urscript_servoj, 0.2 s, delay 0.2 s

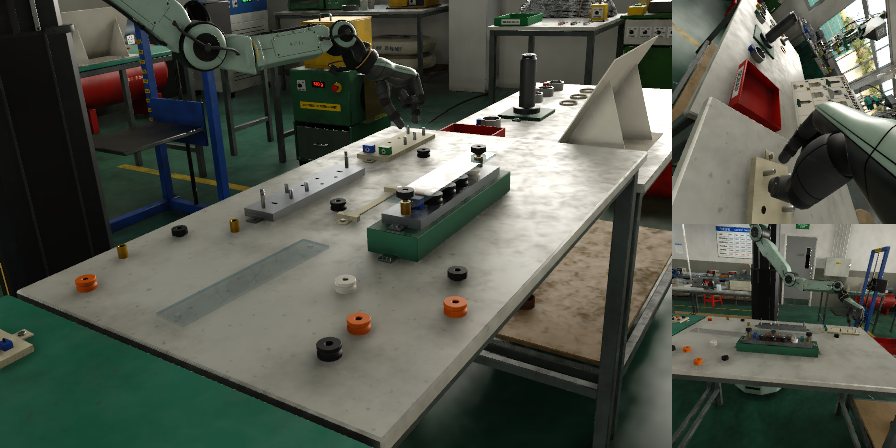R joints -70 39 54 -21 -50 2, 396 708 48, 35 -2 -94, 34 93 11, 11, tips 19 35 149, 20 78 150, 8 52 89, -13 48 80. Torso joints 655. Base. Camera 1359 -639 435, -63 69 -37, 75 65 -6
servoj([-1.2294, 0.6789, 0.9402, -0.3689, -0.8708, 0.0367])
rq_move(230)
set_thumb([0.019, 0.035, 0.149])
set_index([0.020, 0.078, 0.150])
set_middle([0.008, 0.052, 0.089])
set_ring([-0.013, 0.048, 0.080])
set_torso([0.655])
set_base([0.000, 0.000, 0.0000])

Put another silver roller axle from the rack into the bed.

servoj([-1.2276, 0.6911, 0.8720, -0.3859, -0.8182, 0.0623])
set_middle([0.008, 0.053, 0.089])
set_ring([-0.013, 0.049, 0.079])
